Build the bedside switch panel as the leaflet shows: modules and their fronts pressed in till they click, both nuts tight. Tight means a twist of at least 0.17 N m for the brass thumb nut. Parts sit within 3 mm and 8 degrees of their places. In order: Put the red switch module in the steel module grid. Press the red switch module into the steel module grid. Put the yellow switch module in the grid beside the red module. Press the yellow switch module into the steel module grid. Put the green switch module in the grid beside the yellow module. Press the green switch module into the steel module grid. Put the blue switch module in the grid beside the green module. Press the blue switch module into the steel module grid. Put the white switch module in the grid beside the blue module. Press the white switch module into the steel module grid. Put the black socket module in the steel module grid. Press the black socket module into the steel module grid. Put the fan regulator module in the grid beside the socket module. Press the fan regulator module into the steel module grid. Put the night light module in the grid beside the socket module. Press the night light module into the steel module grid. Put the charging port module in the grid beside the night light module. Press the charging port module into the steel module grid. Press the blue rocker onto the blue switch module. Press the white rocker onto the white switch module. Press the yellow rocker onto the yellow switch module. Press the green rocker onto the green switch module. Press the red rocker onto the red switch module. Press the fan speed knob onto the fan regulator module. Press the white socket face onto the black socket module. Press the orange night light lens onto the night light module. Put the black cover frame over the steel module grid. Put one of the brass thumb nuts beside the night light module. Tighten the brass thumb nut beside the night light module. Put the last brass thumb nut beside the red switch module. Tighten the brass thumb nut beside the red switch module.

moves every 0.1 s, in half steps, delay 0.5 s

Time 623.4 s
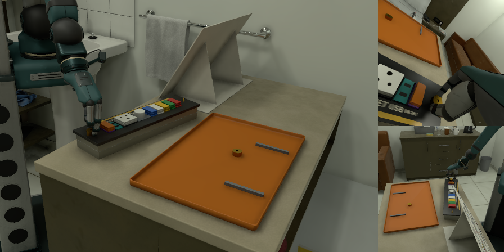C525 R450605456501600497551497414008t515532624i516564625m507543572e406481524

R500496489500502500500i501480493m500500497
R500496485
R501496483t502520493m500500497
R500496485
R499498487500502500500
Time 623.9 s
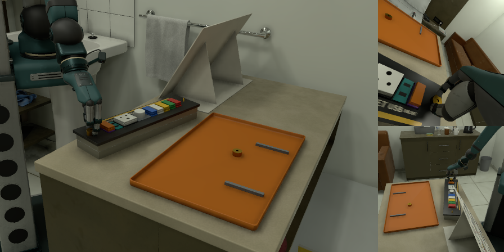C525 R450605456501600497551497414007t515531624i518563625m507543567e406481523

R499498487t503521493m500501499
R500498485498502499500
R500498485498502499500
R500498485
R501498487500502500500
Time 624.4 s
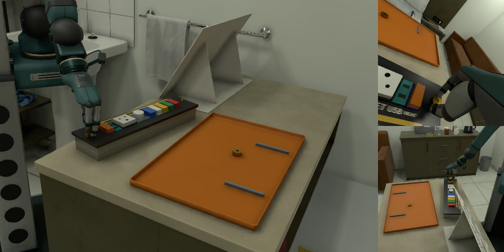C525 R450605453500600498551498414008t515531624i516563625m507543564e406482522

R500498489
R500498489
R499498491
hold
hold
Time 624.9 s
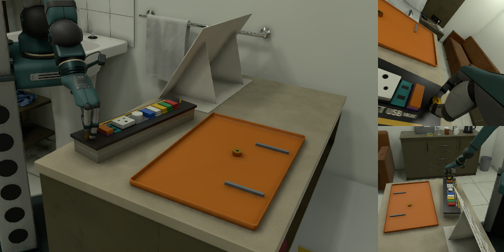C525 R451605450501600498549498413008t516530624i516562625m507544563e407482520

R499498497
hold
hold
R501500498
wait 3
R500500500
